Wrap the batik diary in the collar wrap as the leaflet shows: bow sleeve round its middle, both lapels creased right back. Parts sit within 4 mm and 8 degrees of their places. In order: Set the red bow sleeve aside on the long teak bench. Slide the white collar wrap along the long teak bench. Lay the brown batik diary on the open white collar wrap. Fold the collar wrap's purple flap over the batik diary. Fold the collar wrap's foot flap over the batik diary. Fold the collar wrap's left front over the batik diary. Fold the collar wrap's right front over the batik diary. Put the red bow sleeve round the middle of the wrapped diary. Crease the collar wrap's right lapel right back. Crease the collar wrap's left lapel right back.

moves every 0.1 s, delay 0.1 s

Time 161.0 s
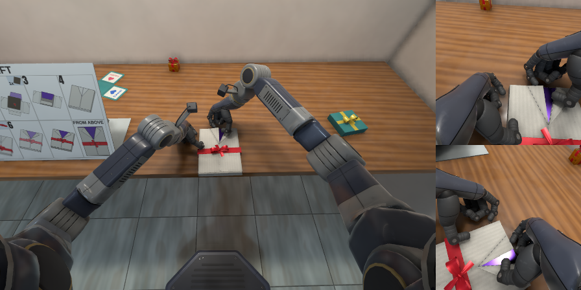C553 R504637366491588454433529568019t517524606i517571609m506544574r490540566l479539559e570597310 L487640358557582504537479409032t517486608i516421608m506456574r490460566l479461560e412616280 E500554

hold
Lt496499501
Lt496499501
hold
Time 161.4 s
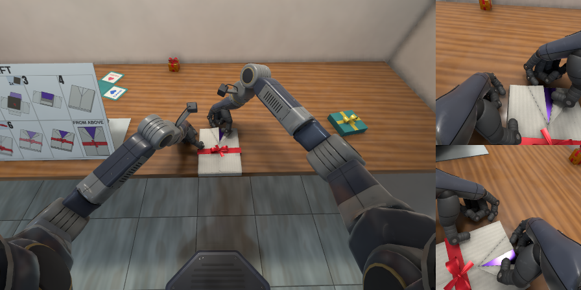C553 R504637366491588454433529568018t517524606i517571608m506544574r490540566l479539559e570597310 L487639358557582504537479409032t517485608i516421608m506456574r490460566l479461560e412616280 E500554

R500497498500501500500i501496498 L500503499
R502495496500502500500 L500502499t495499500
R502493496500502501500
R500493496
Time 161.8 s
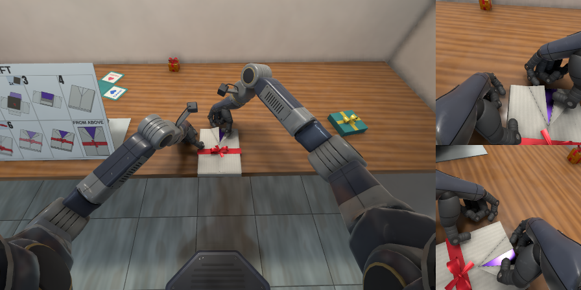C553 R504636365490588454434529569018t517524606i517570608m506544574r490540566l479539559e571597309 L487639358557582504537479409032t516485608i516421608m506456574r490460566l479461560e412616280 E500554

R496493496
R494493496 L499503500
R493493495501500500500 Lt496498501
R492494493
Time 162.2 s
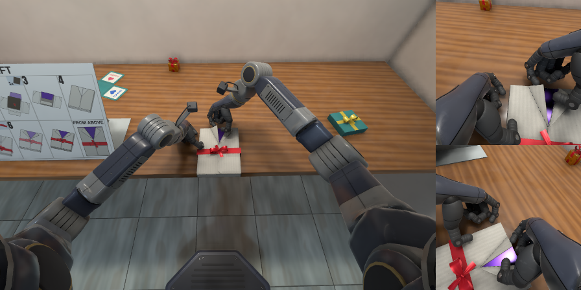C553 R503634365490588454435529570018t517524606i517571608m506544574r490540566l479539559e571597309 L487639358557582504537479409032t515485607i516421608m506456574r490460566l479461560e412616280 E500554

R492496493i501495498
Lt498498501
Ri501494498
Lt499498501
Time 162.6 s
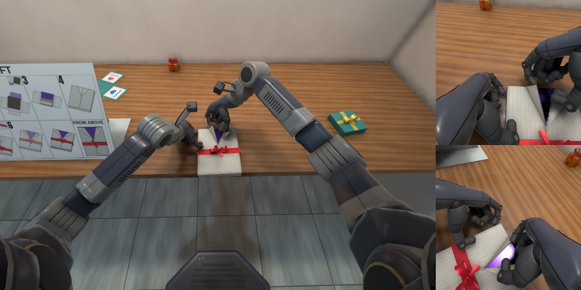C553 R502633364490588455435529571018t517524606i517571608m506544574r490540566l479539559e571597309 L487639358557582504537479409032t514485607i516421608m506456574r490460566l479461560e412616280 E500554

hold
R498499497500498501500 Lt500498501
R498500498500497501500i501494498
R497500498500497500500
R496499496 Lt500498501
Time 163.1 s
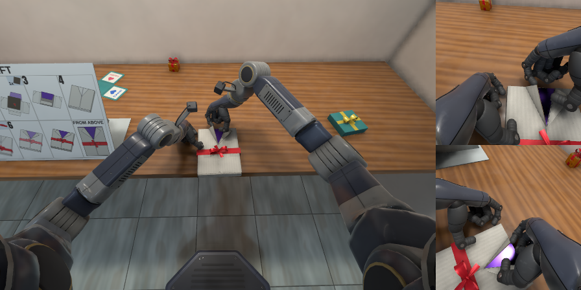C553 R502633364490588454434528570018t517524606i517570607m506544574r490540566l479539559e570597309 L487639358557582504537479409032t515485607i516421608m506456574r490460566l479461560e412616280 E500554

R495498495
R495498495i501496499
R495498495i501497499 Li500500501
hold
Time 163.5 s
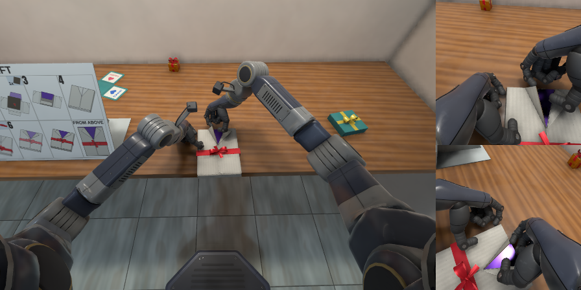C553 R501633364490588454434529569017t517524606i517568607m506544574r490540566l479539559e570597309 L487639358557582504537479410032t516485607i516421608m506456574r490460566l479461560e412616280 E500554

Ri500498499
hold
hold
Ri500499499
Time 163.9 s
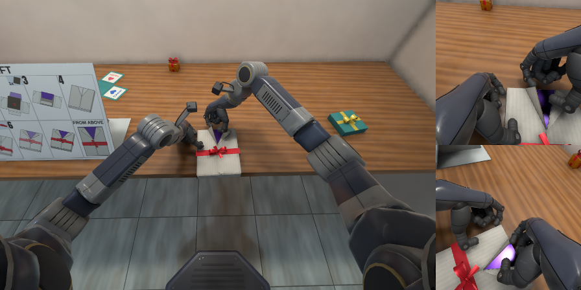C553 R500633363491588454434529569017t517524606i517569607m506544574r490540566l479539559e570597309 L486639358557582504537479410031t516485607i516421608m506456574r490460566l479461560e412616280 E500554

R498499498
R499499500500498501500i500499500 Lt499499501
R499499503i500499500 Li500501500
R500499505
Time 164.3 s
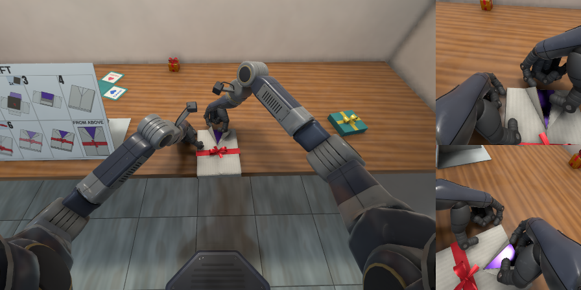C553 R501633364491588454433529568017t517524606i517568607m506544574r490540566l479539559e569597310 L486639358557582504537479410031t516485608i516421608m506456574r490460566l479461560e412616280 E500554

R501500506501500501500i500501500 Lt498499501
R504503506502501502500
R505504505503501502500i500502500
hold
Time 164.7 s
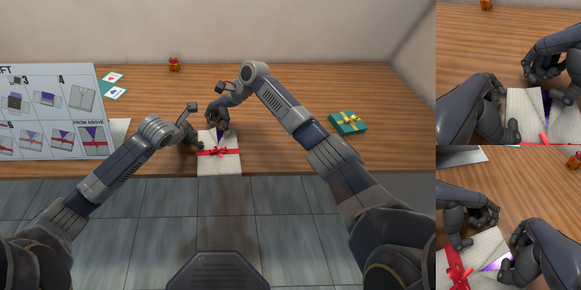C553 R502635367488589456433525570018t517524606i517570607m506544574r490540566l479539559e570597310 L487639358557582504537479410031t516485608i516421608m506456574r490460566l479461560e412616280 E500554

hold
hold
R508504498498499499500 Lt497500501
R514507497497499498500 L501503499t497500500
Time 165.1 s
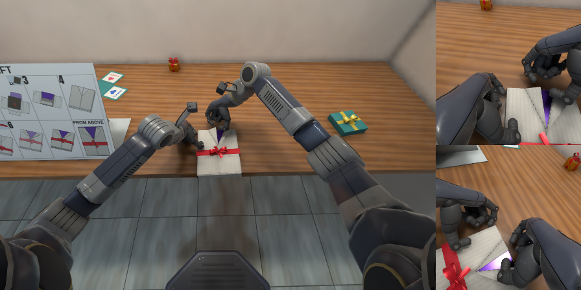C553 R504636367490589455433527569018t517524606i517570607m506544574r490540566l479539559e570597309 L487639358557582504537479410031t516485608i516421608m506456574r490460566l479461560e412616280 E500554

R513506495
R508504491
R501502489
R496500489
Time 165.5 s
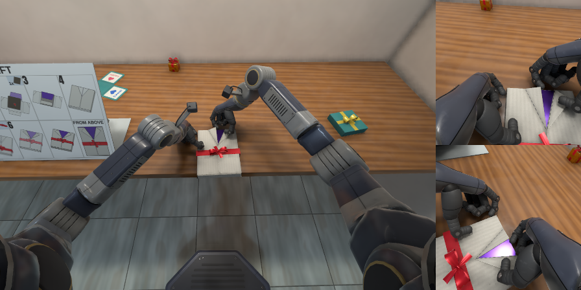C553 R506637364490588454433528568018t517524606i517570607m506544574r490540566l479539559e573600307 L487639358557582505537479410031t516485607i516421608m506456574r490460566l479461560e412617280 E500554

R495499491501500500500e504502498 Lt496500501
R495498493503501502500
R495496495503502503500
R495494496503501503500
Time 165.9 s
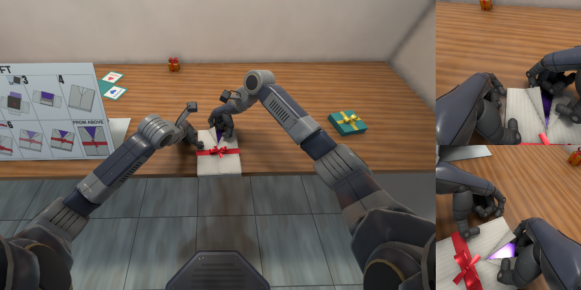C553 R504636361488589457433525570018t517524606i517570607m506544574r490540566l479539559e575602305 L487639358557582504537479410031t516485608i516421608m506456574r490460566l479461560e412616280 E500554

R494493496
R493493495
R490494494500500500500i500499500
R488495493 Lt496499500
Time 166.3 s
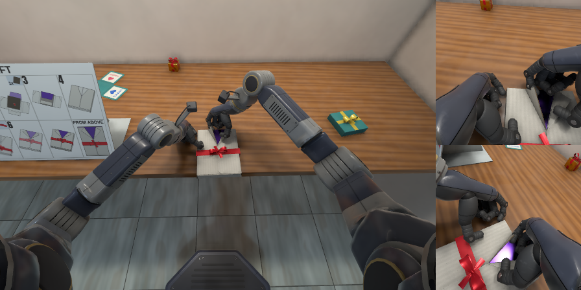C553 R501634360486590458434523572018t517524606i517571608m506544574r490540566l479539559e574602305 L486639358557582504538479410032t516485608i516421608m506456574r490460566l479461560e412616280 E500554

R486498492
R486501491501499501500
R487506491505502503500i500499501
R488509491509506505500
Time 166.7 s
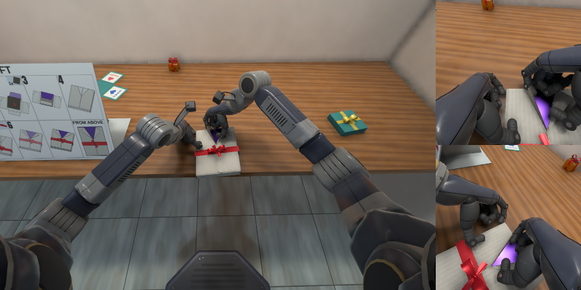C553 R499635359483591463438519576017t517524606i517568606m506544574r490540566l479539559e574604303 L485639358557582505538479410032t515485607i516420608m506456574r490460566l479461560e412616280 E500554

R489509491511508506500
R489506492511508506500i499504503
R489504494507504504500i499505503 Lt498500501i500502501
Ri499506503
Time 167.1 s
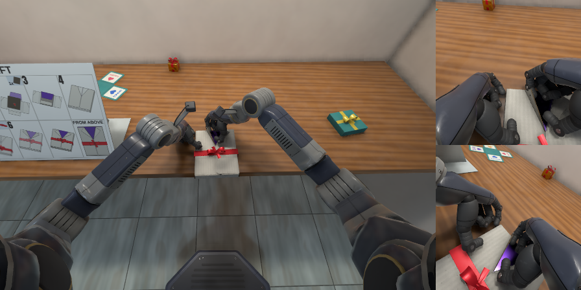C553 R498637360472594480449503586016t517524606i518565606m506544574r490540566l479539559e577613295 L485639359556582505539479410032t514485607i516420608m506456574r490460566l479461560e411616280 E500554

Ri498507504 Lt499500501
R491502494i498509504
R492502494499497499500i498510504 L507504499501502500500i501503501
R498500495496494498500i498510504
R504499497492491497500i498510504
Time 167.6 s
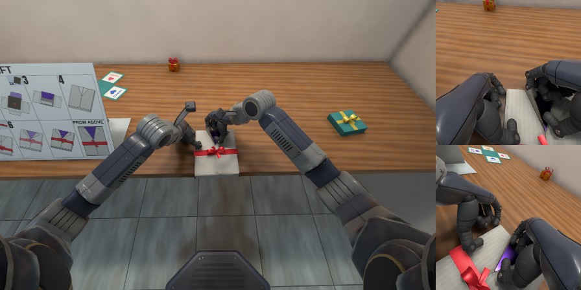C553 R498637360473594477446505584017t517524606i517569607m506544574r490540566l479539559e578612296 L485639359556582506539480410032t515485607i516421608m506456574r490460566l479461560e412617280 E500554

R508500502490489496500
R511501506489488494500 L506504499
R512501506489489494500 Lt499500501
R511501504491492494500i500499500
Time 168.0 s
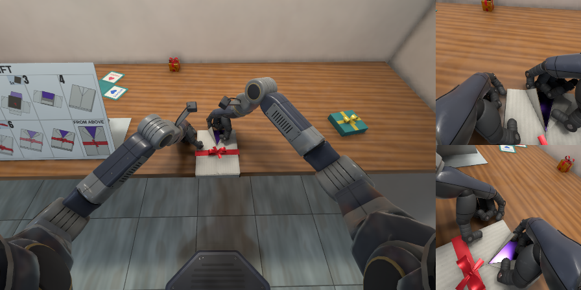C553 R503637360485590459435522573021t517524606i516576610m506544574r490540566l479539559e576604303 L486639359557582505538480410031t515485607i516422609m506456574r490460566l479461560e412616280 E500554

R507502502495495495500i501496499 Li500502500
R504505501497498497500i501495499
R502507499i500496499e500497502
R503508498i500497499
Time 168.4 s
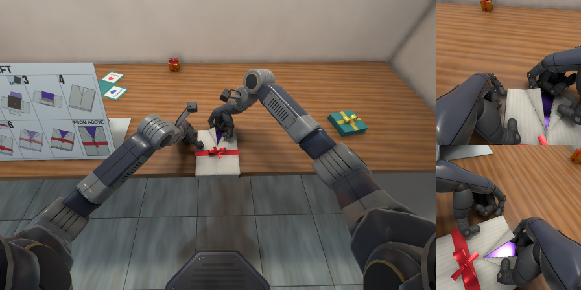C553 R505637361490588454432528568019t517524606i517571608m506544574r490540566l479539559e574600307 L487639359557582505537480410031t516485607i516422609m506456574r490460566l479461560e413616280 E500554

R503507498i500498500 L501503498i500501500
L499503498
L498503499
R503505498i499501502 L498503499i500499500
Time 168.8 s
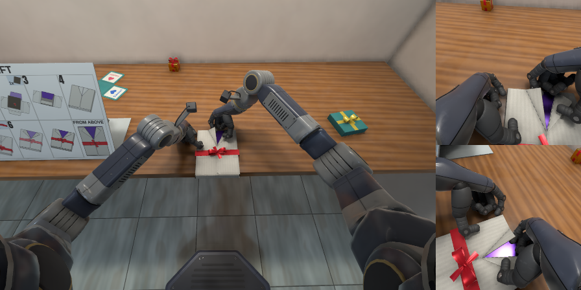C553 R505638361490589455432527568017t517524606i518568606m506544574r490540566l479539559e574600307 L486639358557582505537479410031t517485608i516423609m506456574r490460566l479461560e412617280 E500554

L498503499t496500501
hold
Ri498502503 Lt495500501
Ri498503503 Li500499500
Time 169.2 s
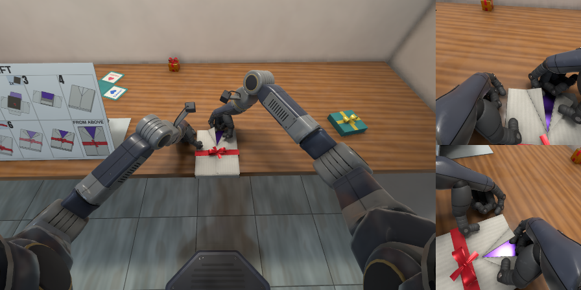C553 R505638361490589455432527568017t517524606i517568606m506544574r490540566l479539559e574600307 L486639358557582505537479410031t517485608i516422609m506456574r490460566l479461560e412617280 E500554

hold
L499503499
Ri498504503 L498503499t495501501
R504506499 L497503499
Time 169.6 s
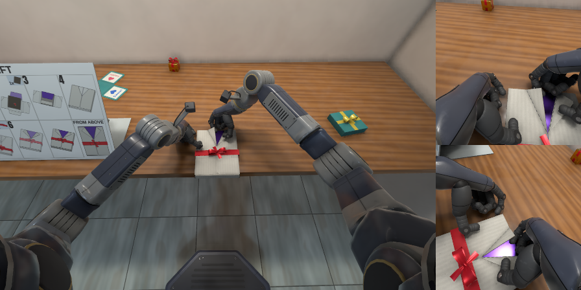C553 R505638361490589455432527568017t517524606i517568607m506544574r490540566l479539559e574600307 L485639359557582505537479410032t517485608i516421608m506456574r490460566l479461560e412617279 E500554

L497503498
Ri498505503
R504506499 Lt495500500
hold
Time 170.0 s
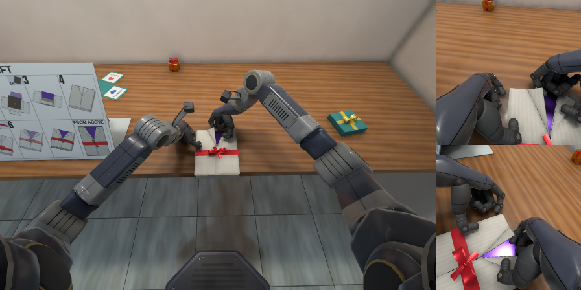C553 R505638361490589455432527568017t517524606i517569607m506544574r490540566l479539559e574600307 L485639358557582505537479410032t517485608i516421608m506456574r490460566l479461560e411617279 E500554

R503506499i498505504 L501503499
Ri498505504 Lt495500500
Ri498506504
Ri498506503
hold
R503506498
R501503497499503499500i498507503 L499504500
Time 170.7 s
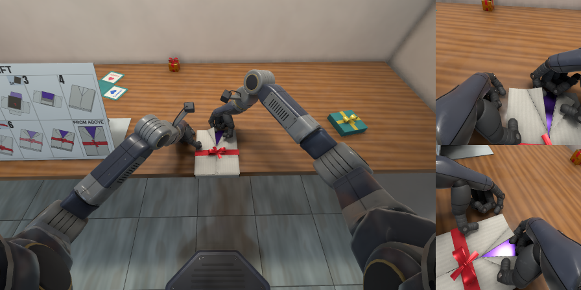C553 R505637361490589455432527568017t517524606i517569608m506544574r490540566l479539559e574600307 L485639358557582505537479410032t516485608i516421608m506456574r490460566l479461560e412617279 E500554

R499499496500505500500
R496497495502504501500 L499504499
R493495495504503502500
R492493495503502502500i499500499
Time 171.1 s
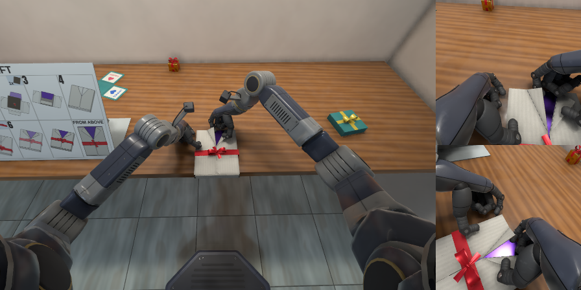C553 R503636360487589457435525572020t517524606i516575611m506544574r490540566l479539559e576603304 L484639358557582505537479409032t516486608i516421608m506456574r490460566l479461560e411617279 E500554

R491493495i500498498
R490495495i500497498
R489496495i500497498
R490499494i500497499 Lt496499500
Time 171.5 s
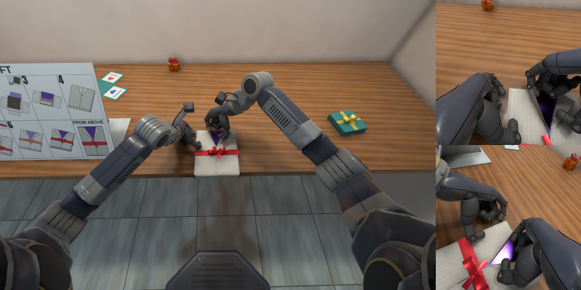C553 R500634358485590459436522574020t517524606i516573609m506544574r490540566l479539559e575603305 L485639358557582505537479409032t516486608i516421608m506456574r490460566l479461560e411617279 E500554

R491503495501501501500
R493507496505505502500i500498500
R495509497509509504500
R498507499512511505500
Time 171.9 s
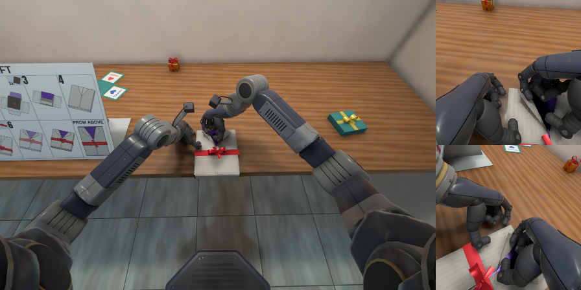C553 R496636357479592467441515579017t517524606i517569608m506544574r490540566l479539559e576608300 L485639358557582505537479409032t517485607i516421608m506456574r490460566l479461560e411617279 E500554

R499505500511511505500i499500500
R500502500507507503500
R500501500i499501500 Lt496499501
hold
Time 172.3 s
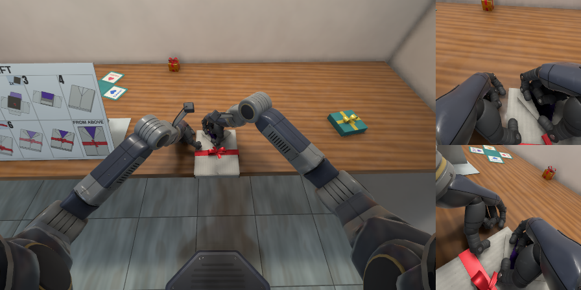C553 R495637358472594480450503586017t517524606i517569607m506544574r490540566l479539559e577613294 L485639358557582505537479409032t517485607i516421608m506456574r490460566l479461560e411617279 E500554

Ri499502500
hold
Ri499502501
R498500502
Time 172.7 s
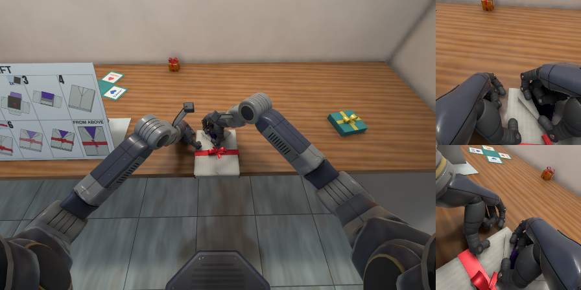C553 R495637358472594480449503586018t517524606i517570607m506544574r490540566l479539559e577613294 L485639358557582505537479409032t517485608i516421608m506456574r490460566l479461560e411617279 E500554

R495500508502501501500e499496504
R492501512504501502500
R492501513504501502500
R493503512503502502500
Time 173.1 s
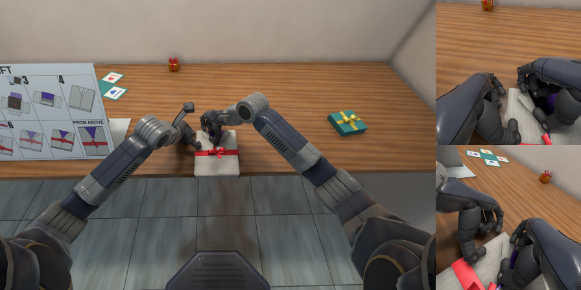C553 R492638363469594485451498587018t517524606i517571608m506544574r490540566l479539559e576612296 L485639358557582505537479409032t517485608i516421608m506456574r490460566l479461560e411617279 E500554

R496508506
R499514501i500499500
R500518499
R499522499t499499502
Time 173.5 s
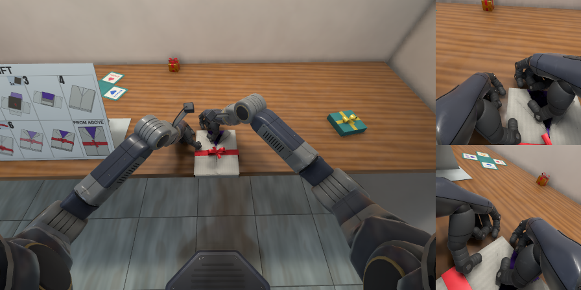C553 R491639365468594486452496587017t519525603i517570608m506544574r490540566l479539559e575613297 L484640359557582505537480409030t516484608i516421608m506456574r490460566l479461560e411617280 E500554

R499522499t497499503 Lt496501501
R498523499
Rt495497505 Lt496502501
Rt494497505
Rt493497506 Lt496503501
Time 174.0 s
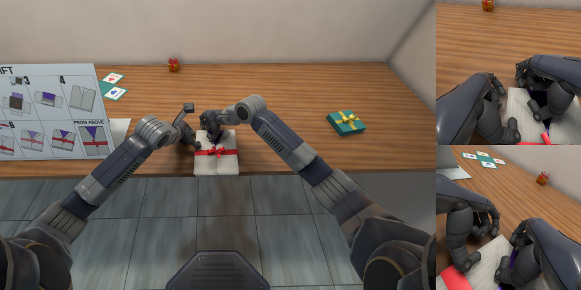C553 R492640366468594486452497587016t520525603i517570608m506544574r490540566l479539559e574613298 L484640359557582505537480409030t516483608i516421608m506456574r490460566l479461560e411617280 E500554

Rt492496506
Rt491496507 Lt496503501
Rt490496507 Lt496504501
Rt490496507
Rt490495507
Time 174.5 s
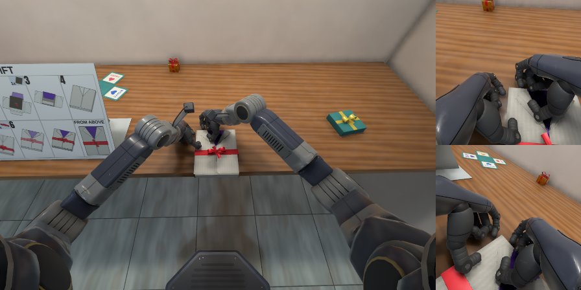C553 R491639366468594486452497588017t518525603i517570608m506544574r490540566l479539559e574613298 L484639359557582505537480409031t516485608i516421608m506456574r490460566l479461560e411617280 E500554

Rt490495508
Rt489495507
hold
hold
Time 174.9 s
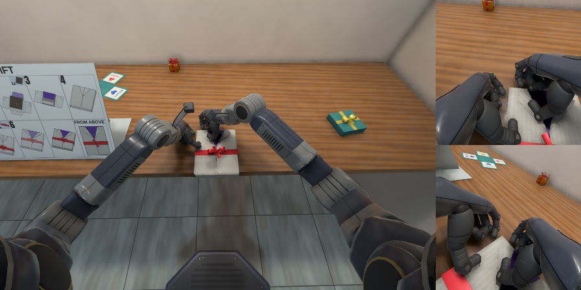C553 R491639366468594486452497588018t517524604i517570608m506544574r490540566l479539559e574613298 L484639359557582505537480409032t516485608i516421608m506456574r490460566l479461560e411617280 E500554

R500513499 Lt495503500
R500502499 L499503501
R501491500t490495506 L494495500t495502500e494495502
R504480498t492495504e506494504 L490484498500501501500
